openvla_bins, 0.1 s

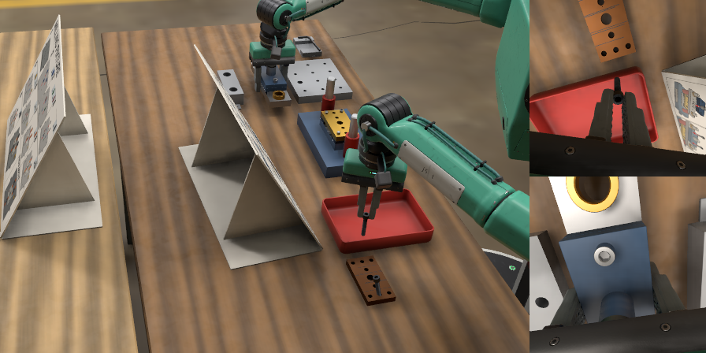R 14 -240 1847, -6 79 61, -97 11 -23, 56. L 193 65 1323, -5 79 61, -98 -17 14, 11. Camera 958, 5 -79 -61

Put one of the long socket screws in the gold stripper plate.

128 128 128 128 128 128 106 127 116 140 129 111 117 0
